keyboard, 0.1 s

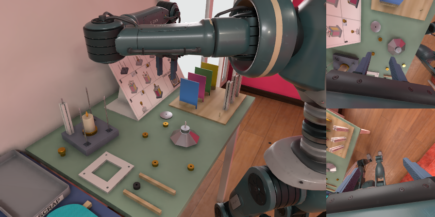R 580 231 910, 0 100 0, 99 0 15, 110. L 11 390 806, 0 100 0, 81 0 -59, 47. Base. Camera 614, 0 55 83, 100 0 0

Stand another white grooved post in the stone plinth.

L> d20 w10 z2
